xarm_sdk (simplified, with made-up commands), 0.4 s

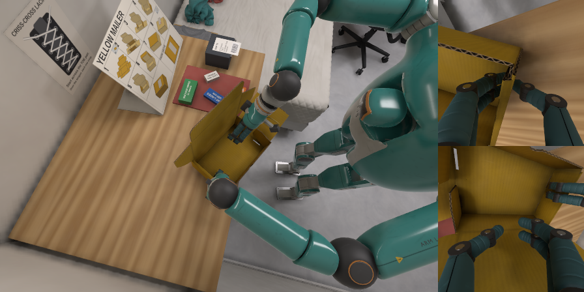R 543 35 137, 39 15 -91, 35 89 30, 22, tips 0 -20 145, 12 19 146, -12 19 146. L 600 191 34, 7 -24 -97, 49 85 -18, 4, tips 0 9 142, 12 -9 144, -12 -14 145. Base. Camera 615 307 741, -3 -35 -94, -100 -5 5
right.set_servo_cartesian([542.6, 34.8, 137.3, 161.9, 16.9, 153.0])
right.set_gripper_position(148)
right.move_thumb(0.0, -20.0, 144.7)
right.move_index(11.5, 19.2, 146.2)
right.move_middle(-11.5, 19.1, 145.9)
left.set_servo_cartesian([600.1, 191.5, 33.7, -169.3, 10.2, 152.3])
left.set_gripper_position(24)
left.move_thumb(0.0, 8.9, 142.2)
left.move_index(11.5, -9.4, 144.1)
left.move_middle(-11.5, -14.1, 145.4)
base.move(0.0, 0.0, 0.0)

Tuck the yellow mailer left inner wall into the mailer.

right.set_servo_cartesian([565.9, 83.2, 137.7, 148.1, 11.7, 156.1])
right.set_gripper_position(82)
right.move_thumb(0.0, -14.4, 146.1)
right.move_index(11.5, 13.9, 146.4)
right.move_middle(-11.5, 15.1, 147.0)
left.set_servo_cartesian([570.5, 194.5, 30.6, -169.3, 9.7, 158.8])
left.set_gripper_position(0)
left.move_thumb(0.0, -7.8, 133.9)
left.move_index(11.5, 11.5, 133.1)
left.move_middle(-11.5, -2.6, 141.1)
base.move(0.0, 0.1, 0.0)
